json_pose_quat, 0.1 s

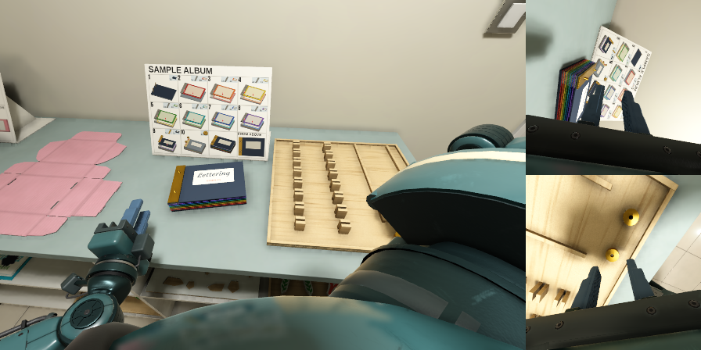R 114 -477 79, 0 0 -100, -100 5 0, 38. L 472 5 114, 88 -46 -9, 12 2 99, 26. Base. Head -36 44. Camera 96 -48 486, 58 -42 -70, -59 -81 0
{"right": {"position": [0.114, -0.477, 0.079], "rotation": [0.001, -0.689, 0.725, 0.002], "gripper": 0.038}, "left": {"position": [0.472, 0.005, 0.114], "rotation": [0.588, 0.618, 0.406, 0.327], "gripper": 0.026}, "base": [0.000, 0.000, 0.000], "head": [-0.627, 0.768]}

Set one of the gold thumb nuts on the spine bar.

{"right": {"position": [0.114, -0.478, 0.073], "rotation": [0.000, -0.695, 0.719, 0.002]}, "left": {"position": [0.472, 0.004, 0.114]}}
